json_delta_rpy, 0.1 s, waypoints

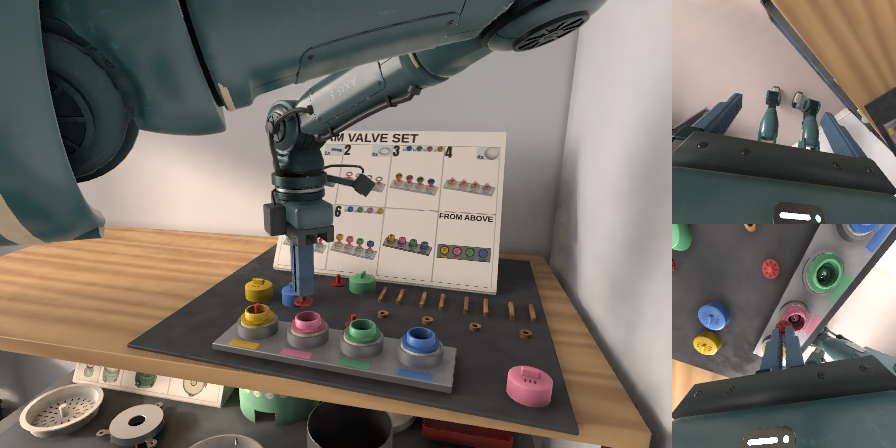R 293 -417 909, 1 0 -100, -99 -13 -1, 6. L 398 124 1057, 0 0 -100, 0 -100 0, 110. Base. Camera -245 -308 1141, 93 -27 -26, -28 -96 -1

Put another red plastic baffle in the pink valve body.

{"right": {"position": {"x": -17.7, "y": -1.6, "z": 0.0}, "rotation": {"roll": 0.5, "pitch": 0.1, "yaw": -0.1}, "grip": 0.03}, "left": {"position": {"x": 0.2, "y": -0.3, "z": 0.0}}, "base": {"forward": 0.4, "left": 0.3, "turn_left": 0.0}}
